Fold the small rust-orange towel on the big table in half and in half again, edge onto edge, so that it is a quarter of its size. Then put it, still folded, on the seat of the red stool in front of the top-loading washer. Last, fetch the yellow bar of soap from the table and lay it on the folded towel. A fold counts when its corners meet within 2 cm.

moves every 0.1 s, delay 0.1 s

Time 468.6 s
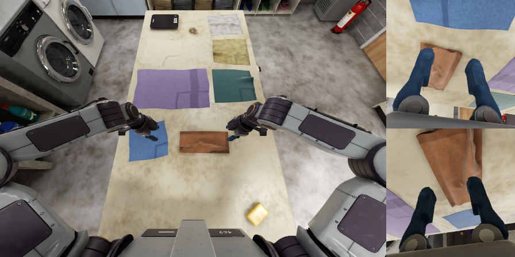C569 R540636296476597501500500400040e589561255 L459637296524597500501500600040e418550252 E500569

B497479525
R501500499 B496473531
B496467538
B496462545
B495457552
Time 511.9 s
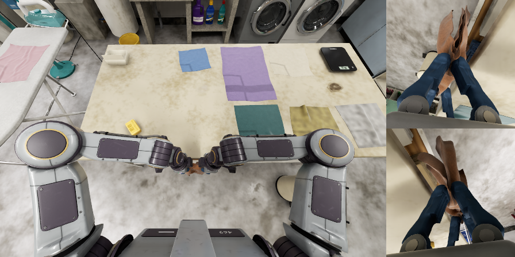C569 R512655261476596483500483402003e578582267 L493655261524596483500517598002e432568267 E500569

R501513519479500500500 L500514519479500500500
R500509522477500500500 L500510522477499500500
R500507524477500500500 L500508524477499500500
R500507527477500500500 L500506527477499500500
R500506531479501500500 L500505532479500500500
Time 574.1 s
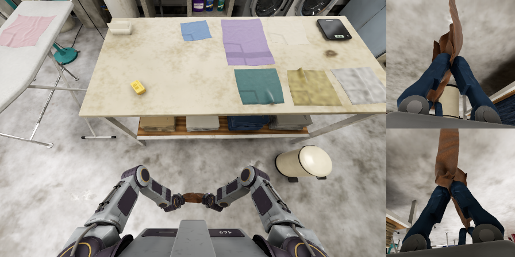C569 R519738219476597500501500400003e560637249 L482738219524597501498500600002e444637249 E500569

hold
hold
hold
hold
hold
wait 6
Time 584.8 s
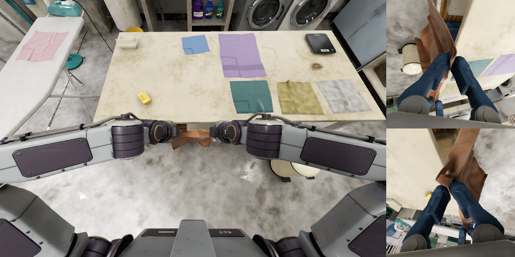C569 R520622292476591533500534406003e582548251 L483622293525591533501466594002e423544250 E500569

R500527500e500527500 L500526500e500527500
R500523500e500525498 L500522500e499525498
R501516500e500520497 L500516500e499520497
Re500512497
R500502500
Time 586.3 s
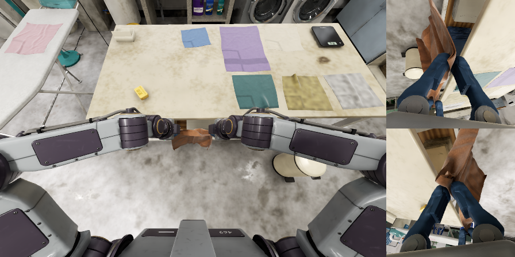C569 R520629296476594526499526404003e579552255 L483629297525594525501474596002e425549255 E500569

R501541520490500500500 L499541519490499500500
R501540523490500500500 L500539522490500500500
R500534528491500500500 L499534528491500500500
R500527534491500500500 L500527534491500500500
R500520539492500500500 L500520539492500500500
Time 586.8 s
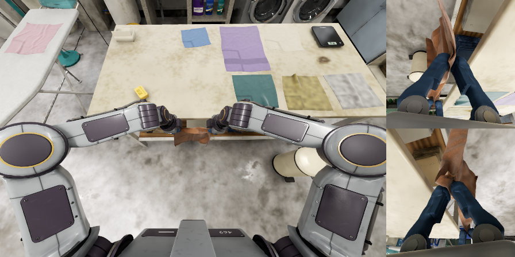C569 R520644306477597512499512401003e571562264 L483644307524596511501488599002e433560264 E500569

R501516541493500500500 L500516541493500500500
R501513539494500500500 L500513539494500500500
R500511535494501500500 L500511535495499500500
R500509529495501500500 L500509529496499500500
R499507523 L501507523497500500500
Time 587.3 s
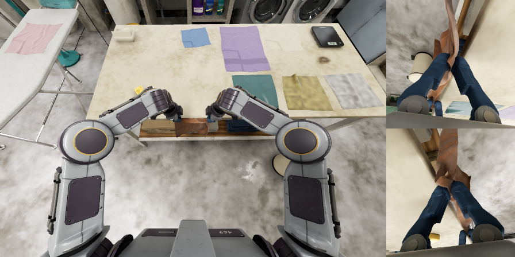C569 R520650322477597501499501400003e557572269 L483650323524597502500498600002e446571269 E500569

R499504515499500501500 L501504515498500500500
hold
R500501503500500500500
hold
R500500500 L500500500
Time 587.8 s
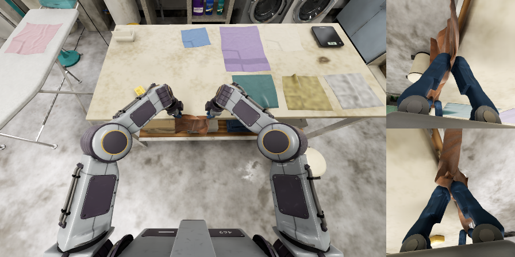C569 R520651325476597500499500400003e552576270 L483651325524597500500500600002e450575270 E500569

hold
B501500500
B506500500
B515501500
B525501500
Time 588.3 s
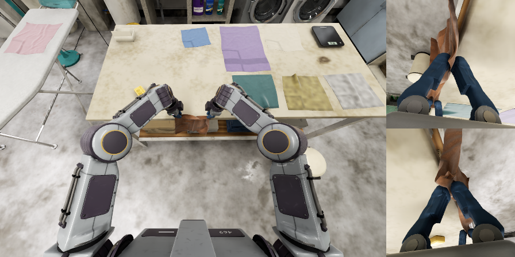C569 R520651325477597500499500400003e552576270 L483651325524597500500500600002e450575270 E500569

B534501500
B542501500
B550502499
B557502499
B563502499
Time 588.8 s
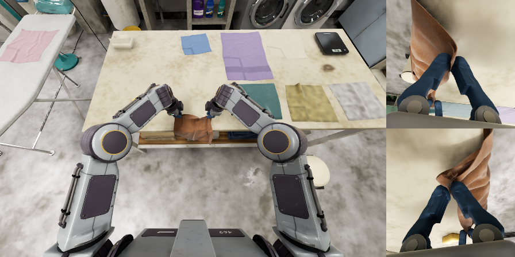C569 R520651325476597501499500400003e552576270 L483651325524597500500499600002e450575270 E500569

B567503500
B570503500
B572503500
B573502499
B572502499
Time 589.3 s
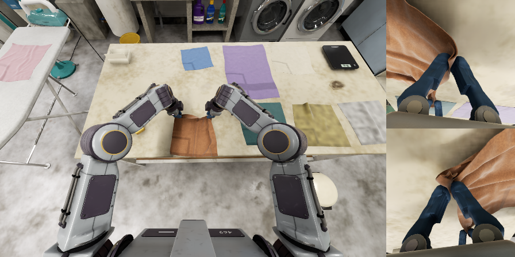C569 R520651325476597501499500400003e552576270 L483651325524597500500499600002e450575270 E500569

B570502499
B567503500
B562503500
B556502500
B549501499
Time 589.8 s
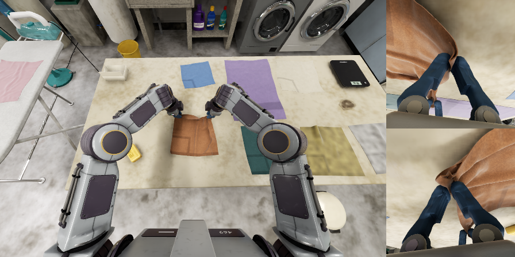C569 R520651325476597501499500400003e552576267 L483651326524597500500499600002e450575267 E500569

B541501499
B533501500
B524501500
B514501500
hold
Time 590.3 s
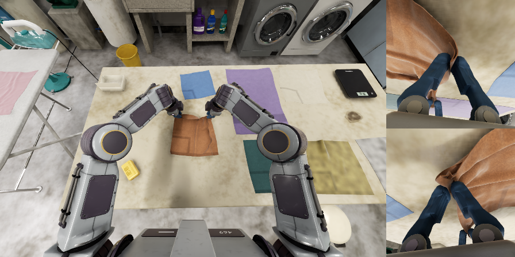C569 R520651325476597501499500400003e552576269 L483651326524597501500499600002e450575269 E500569

hold
hold
hold
hold
hold
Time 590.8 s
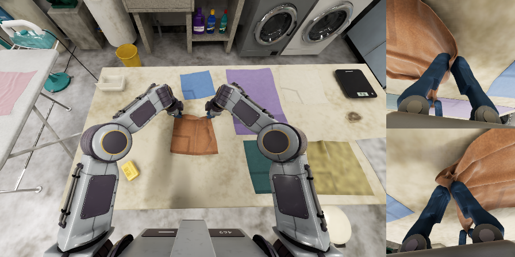C569 R520651325476597501499500400003e552576270 L483651325524597500500500600002e450575270 E500569

hold
hold
hold
hold
hold
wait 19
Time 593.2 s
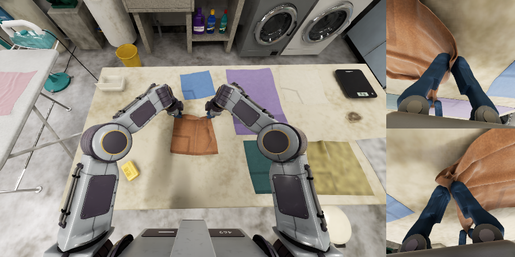C569 R520651325476597501499500400003e552576270 L483651325524597500500500600002e450575270 E500569

hold
hold
hold
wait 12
R500491500502500500500 L499491500502500500500
R500481500504500500500 L499481500504500500500
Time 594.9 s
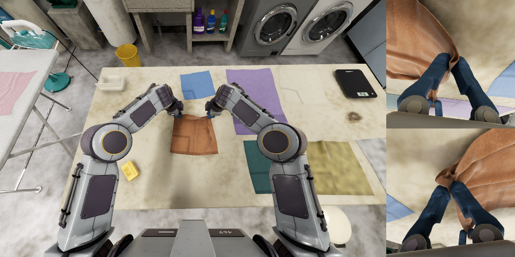C569 R520651325477597501499501400003e553575270 L483650325524597501500499600002e450575270 E500569

R499468500507500500500 L498468500507500500500
R499460500509499500500 L498460499508500500500
R499453500510499501500 L497453499510500500500
R499449500511499501500 L497450499511500500500
R499447502512500501500 L497448502512500500500
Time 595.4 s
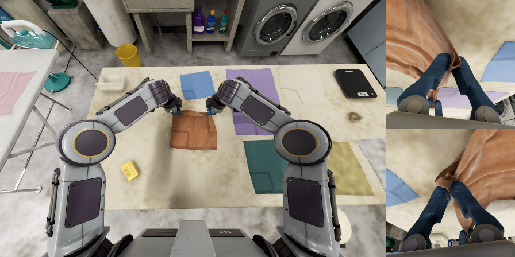C569 R520637325476596511500512401003e559562266 L482637325524596511500488599002e443561265 E500569

R500447505514500500500 L498448504514500500500
R500447507515500500500 L499448507515500500500
R501448508516500500500e511475484 L499448508516500500500e489474482
R501450508516500500500e510479484 L499450508516500500500e490478483
R501454508515500500500 L499453508515500500500
